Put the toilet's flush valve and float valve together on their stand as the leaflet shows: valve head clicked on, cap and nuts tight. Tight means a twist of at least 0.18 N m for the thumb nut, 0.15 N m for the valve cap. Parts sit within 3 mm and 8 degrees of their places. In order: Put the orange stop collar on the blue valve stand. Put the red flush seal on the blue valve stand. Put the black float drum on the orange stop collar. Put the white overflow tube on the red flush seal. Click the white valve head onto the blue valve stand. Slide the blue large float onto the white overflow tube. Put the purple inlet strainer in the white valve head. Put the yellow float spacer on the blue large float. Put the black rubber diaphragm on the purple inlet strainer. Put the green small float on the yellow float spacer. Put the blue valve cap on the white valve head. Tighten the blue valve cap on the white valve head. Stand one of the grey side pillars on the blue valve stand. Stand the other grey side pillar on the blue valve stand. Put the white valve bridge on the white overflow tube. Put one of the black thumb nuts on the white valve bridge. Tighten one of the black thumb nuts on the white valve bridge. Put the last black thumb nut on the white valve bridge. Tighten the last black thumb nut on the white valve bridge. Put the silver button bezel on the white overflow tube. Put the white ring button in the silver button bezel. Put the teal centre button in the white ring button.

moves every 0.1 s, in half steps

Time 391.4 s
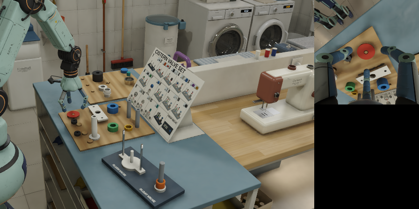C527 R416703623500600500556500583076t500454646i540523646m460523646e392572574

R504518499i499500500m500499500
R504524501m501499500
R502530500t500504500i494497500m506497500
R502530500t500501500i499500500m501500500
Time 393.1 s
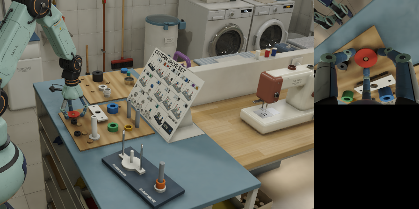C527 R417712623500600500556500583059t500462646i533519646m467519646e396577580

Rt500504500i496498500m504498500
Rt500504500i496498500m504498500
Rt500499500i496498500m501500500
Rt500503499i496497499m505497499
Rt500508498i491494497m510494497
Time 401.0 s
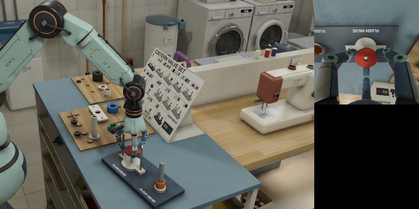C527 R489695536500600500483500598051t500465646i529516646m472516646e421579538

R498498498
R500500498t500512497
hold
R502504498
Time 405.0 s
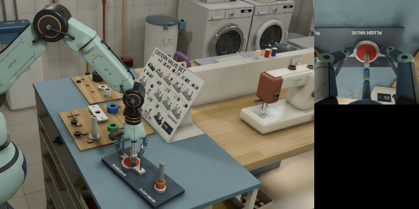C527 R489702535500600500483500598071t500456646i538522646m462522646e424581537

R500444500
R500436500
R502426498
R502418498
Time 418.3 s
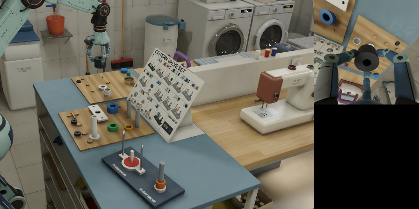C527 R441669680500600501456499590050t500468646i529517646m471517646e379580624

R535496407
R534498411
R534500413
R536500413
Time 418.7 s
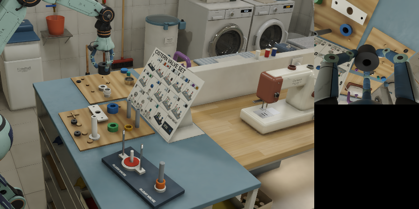C527 R447669662500600501456499590050t500468646i529517646m471517646e380576615

R536496411
R535494407
R535492405
R537492407
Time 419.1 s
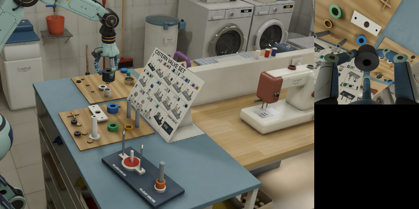C527 R456668639500600501456499590050t500468646i529517646m471517646e381574607

R538492410
R536494409
R535496407498500500500
R535494407
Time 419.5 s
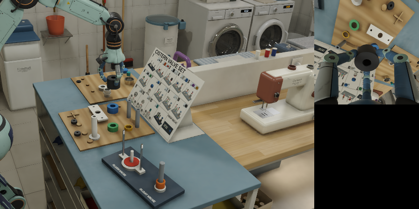C527 R463666619500600501456500590050t500468646i529517646m471517646e384575600

R537494407
R537494407
R536494409
R538492410
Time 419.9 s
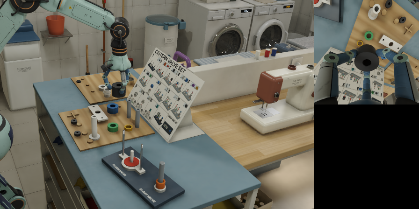C527 R471665598500600500456500590050t500468646i529517646m471517646e388577593

R539492406
R539494408
R536496411
R532500413
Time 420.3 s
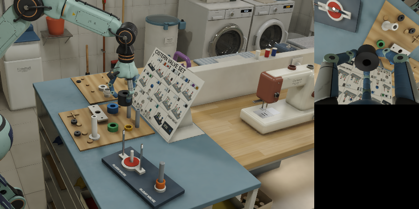C527 R478663581500600500456500590050t500468646i529517646m471517646e395582585

R530502410
R529500418
R526496430
R522496441
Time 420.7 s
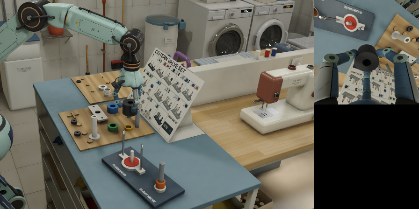C527 R485663560500600500456500590050t500468646i529517646m471517646e401588576

R520498449
R518500463
R514500472
R508500481
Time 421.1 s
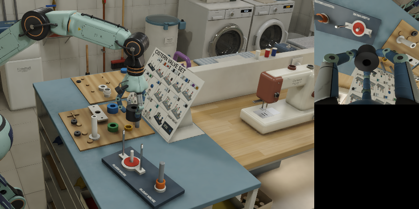C527 R489663551500600500456500590050t500468646i529517646m471517646e405594572

R504500491
R501500496
hold
hold
hold
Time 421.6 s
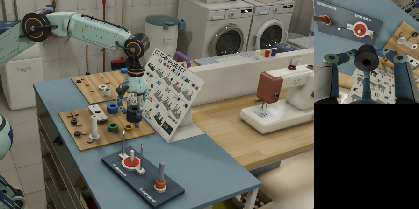C527 R489663550500600500456500590050t500468646i529517646m471517646e405595571

B500497500
B500493500
B501487500
B501482500
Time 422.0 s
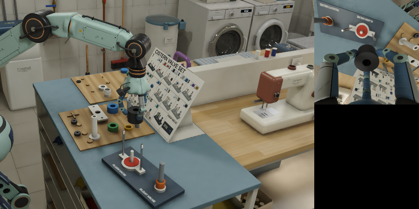C527 R491663546500600500456500590050t500468646i529517646m471517646e406594568

B501478500
B502474499
B502471499
B502467499
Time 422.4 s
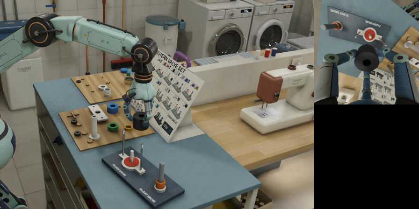C527 R497663536500600500456500590050t500468646i529517646m471517646e412594559

B502465500
B502464500
B502464500
B502464499
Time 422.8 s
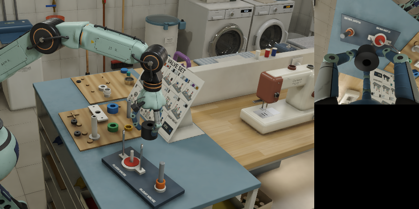C527 R503663524500600500456500590050t500468646i529517646m471517646e420594545

B502465499
Ri481489492m518489493 B502466499
B501469500
B501472500
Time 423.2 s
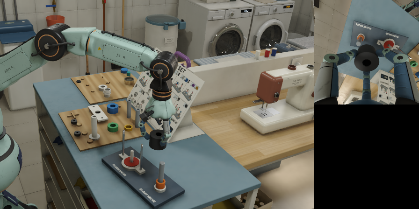C527 R511663510500600500456500590050t500468646i529517646m470517646e427594532

B501475500
B501479499
B501485499
B501490500
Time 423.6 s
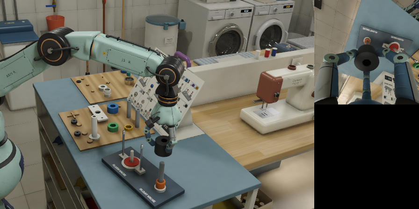C527 R515663501500600500457500590050t500468646i529517646m470517646e431595524

B501494500
hold
hold
hold
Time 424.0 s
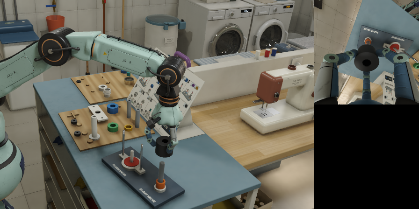C527 R516663501500600500457500590050t500468646i529517646m470517646e432595522

hold
R500504500
R500508502
R499510504
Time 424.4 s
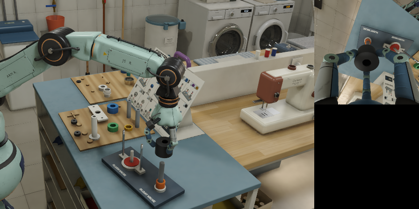C527 R516664501500600500457500590050t500468646i529517646m470517646e432594523

R499508506
R499508504
R499510504
R499510504
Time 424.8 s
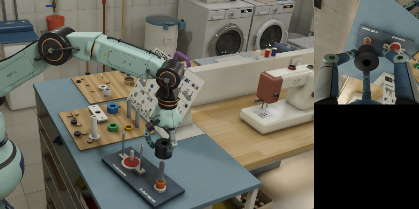C527 R516666502500600500457500590050t500468646i529517646m470517646e432594523

R502508502
R502508502
R500510502
R499510504
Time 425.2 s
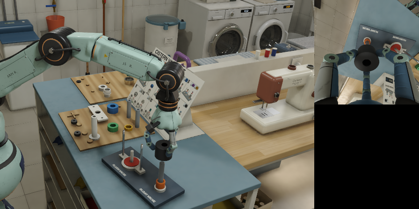C527 R516668502500600500457500590050t500468646i529517646m470517646e432595523

R499510504
R501510504
R502510502
R500508500
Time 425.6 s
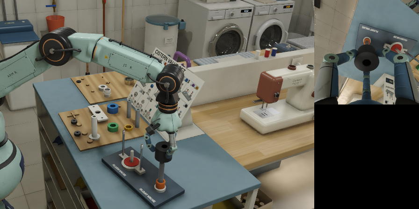C527 R516670503500600500457500590050t500468646i529517646m470517646e433595524

R498508500
R498508500
R500510500i482488493m519490493
R500512500
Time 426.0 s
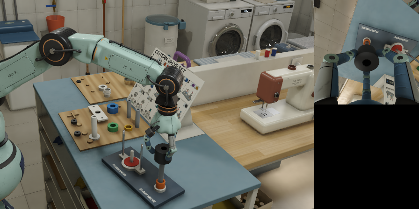C527 R516672503500600500457500590050t500468646i529517646m471517646e433595524

R500512500
R500512500
R498512500
R500510500
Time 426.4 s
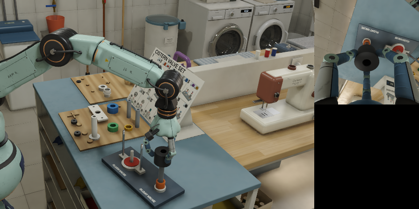C527 R515675503500600500457500590050t500468646i529517646m471517646e433595524

R500508500
R500510500
R500510500
R500510500
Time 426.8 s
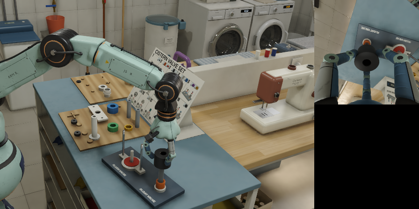C527 R516677503500600500457500590050t500468646i529517646m471517646e433596523

R498510502
R498510502
R500510500
R500508500
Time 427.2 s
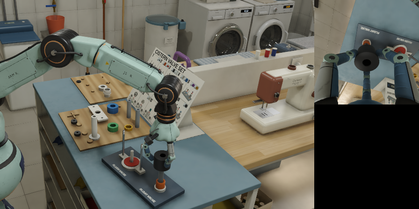C527 R515679503500600500457500590050t500468646i529517646m471517646e434596524

hold
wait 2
R500504500
R502508500
R502514500
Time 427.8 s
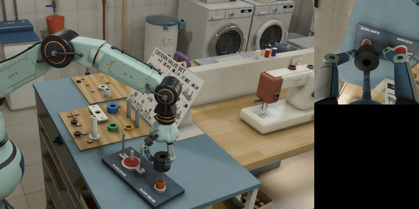C527 R515680503500600500457500590050t500468646i529517646m471517646e434597524

R500520500
R500528500
R502534500
R502534500
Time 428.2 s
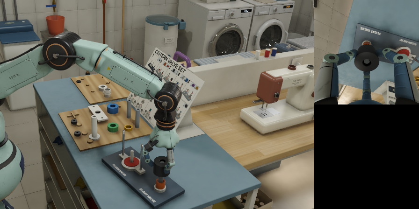C527 R516686503500600500457500590050t500468646i529517646m471517646e435599523

R500534498
R500532500
R502528500
R500522500
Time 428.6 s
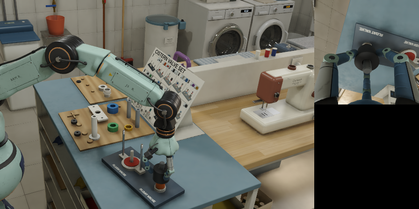C527 R516693503500600500457500590050t500468646i530516646m471517646e437601523

R500518498
R500512498i481489492
R502508500t500511497i485492495m514492495
Rt500504499i495497499m505497499
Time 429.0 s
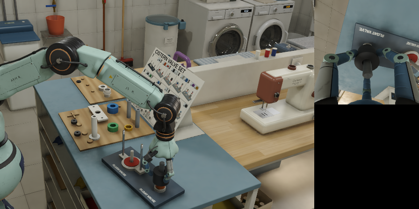C527 R516695503500600500457500590051t500468646i530517646m471518646e437602523

Rt500499500i501500500m499500500
Rt500497500i502501500m497501500
Rt500495500i504502500m495502500
Rt500488500i508505500m490505500
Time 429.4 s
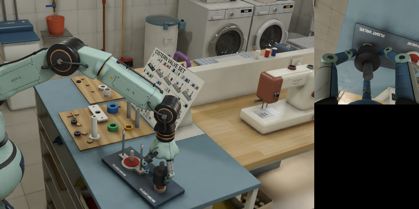C527 R516696503500600500457500590059t500463646i534519646m467519646e438602523

Rt500490500i508505500m492504500
Rt500494500i505503500m495502500
Ri501501500
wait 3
R500492500
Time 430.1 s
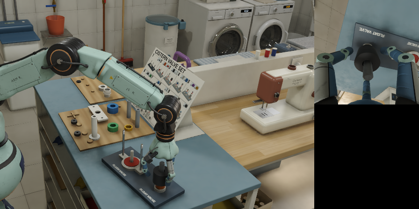C527 R516696503500600500457500590074t500455646i539522646m461522646e437602523

R500480500
R500466500
R500454500500502500500
R502442500
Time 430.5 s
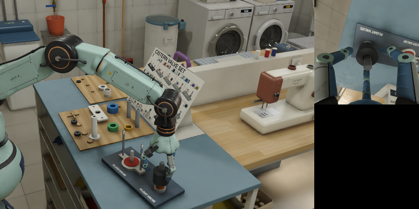C527 R516689503500600500457500590073t500455646i539522646m461522646e436600523

R501432504500502500500t500501500i499499500m501500500
R492422511500504500500t500500501i499500500
R482420521500504500500
R463440542500504500500t500504500i495497500m505497500
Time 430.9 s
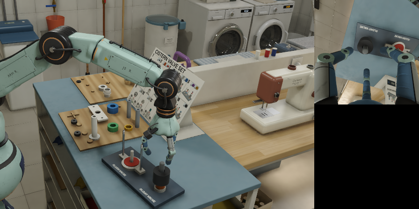C527 R514673506501600500459501591073t500455647i538522646m462522646e431593525

R447468561500506502500t500503499i498499500m502499500
R439488569500506502500t500506499i494496499m506496499
R438496567502506502500t500501500i499500500m501500500
R438500565502506500500t500504500i495497500m505497500
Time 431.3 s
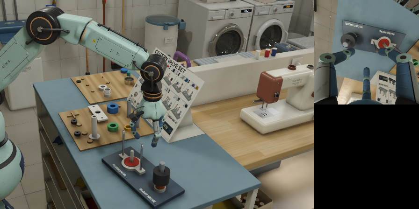C527 R502669520501600499463501593062t500460646i534519646m466520646e420580533

R437500569502506500500t500501500i499500500m500500501
R437500569500506502500t500500501i501500500
R437500569500506502500t500501500i499500500m501500500
R438502567502506500500t500501500i500500501m499500500
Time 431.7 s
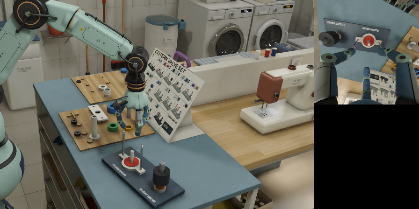C527 R489669535501600499468501595061t500461647i533519646m467519647e409572539

R436504567502508500500m501499500
R436502567500506502500t500504499i496497499m505497499
R436500567500506502500t500501500i499499500m501500500
R436500567502506502500t500505499i493496498m506497499
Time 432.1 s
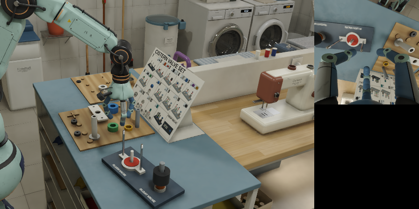C527 R475669550501600499473501596055t500464646i531518646m470518646e398566544

R436500565502506502500t500501500i499500500m500500501
R435500569502506500500t500504500i494497499m505497499
R435500573502506500500t500501501i501500501m500500501
R439500571500506502500t500503499i495497499m505497498
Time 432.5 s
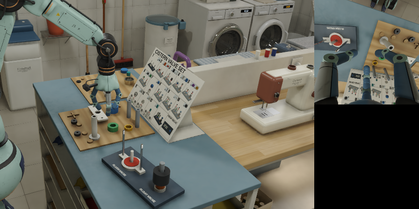C527 R461670565501600500477501597047t500467646i527516646m473516646e388562547

R441500570500506502500t500499501i501500501m499500501
R447508563502506500500t500500501
R455518550t500500501m498501501
R471530535502504502500i501501500
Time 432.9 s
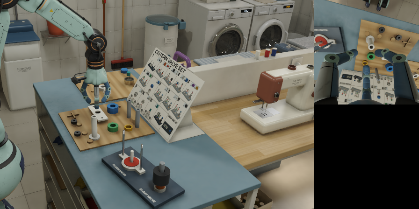C527 R449671579501600499481501598048t500467647i527515647m472516647e383561549

R486540518
R495540507
R498530500
R498518498
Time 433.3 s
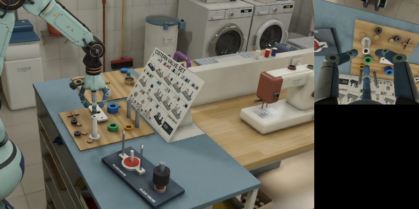C527 R447679582500600500482500598048t500468647i528516646m472516647e387563551

R500510498
R500504500
hold
hold
hold
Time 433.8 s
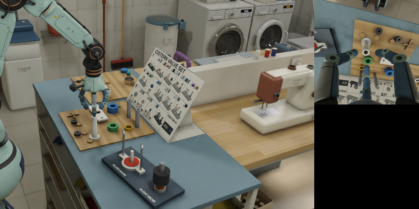C527 R447681582500600500482500598048t500468647i528516646m472516647e388563551

R500504498m501500500
R500508498t500502500
R500514498t500505499i495497499m505497499
R500520498t500502500i498499500m502499500
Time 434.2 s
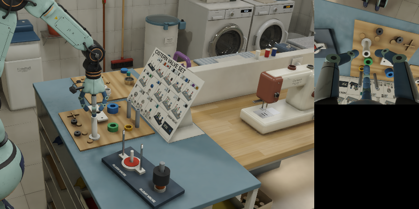C527 R447683581500600500482500598043t500471647i526515646m475515646e388563552

R502528498t500505498i494497498m506496498
R502534500t500499500i500500501m499500500
R502534500m499500501
R500530500t500498501i502501501m498501501
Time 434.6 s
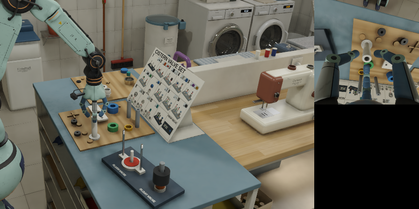C527 R448690581500600500482500598041t500471646i525515647m475514646e393565554

R498524500
R500516500
R498510500
R498506500
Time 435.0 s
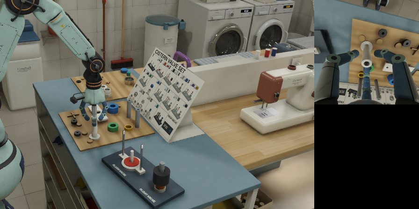C527 R447693581500600500482500598042t500471647i525515647m475514647e395566555

hold
R500502500
Rt500505500i496497500m504498500
hold
Rt500505500i496497500m504498500
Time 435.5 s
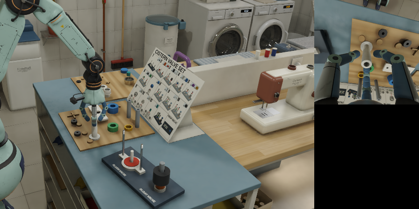C527 R447694581500600500482500598036t500474647i523513647m477513647e395567555

Rt500505500i496498500m504498500
Rt500505500i496498500m504498500
Rt500505500i496498500m504497500
Rt500505500i496498500m504497500
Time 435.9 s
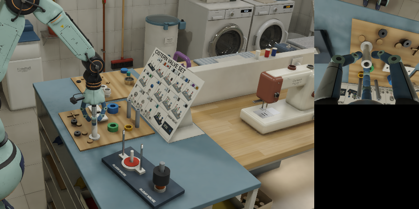C527 R447694581500600500482500598026t500480647i519511647m481511647e395567555

Rt500505500i496498500m504497500
Rt500505500i495498500m505498500
Rt500503498i497498498m504498498
Rt500508496i490494494m511494494
